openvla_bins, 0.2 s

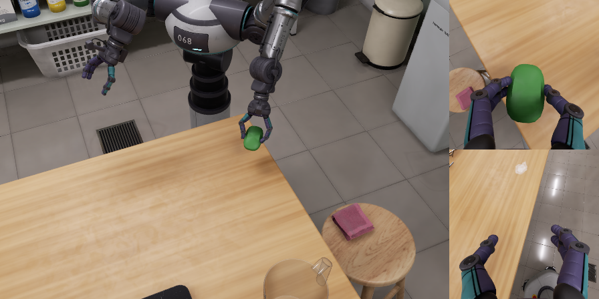R -303 -157 1142, -50 82 27, -66 -56 49, 65, tips 0 -38 96, 8 38 97, -8 38 97. L 76 -31 1228, -14 95 28, -97 -18 13, 37, tips 0 28 96, 8 -20 97, -8 -22 97. Camera 1784, 0 -66 -75

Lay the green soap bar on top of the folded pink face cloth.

128 128 128 128 128 128 200 128 128 128 128 128 128 128 128 128 166 127 130 131 113 107 70 128 128 128 128 128 128 128 128 128
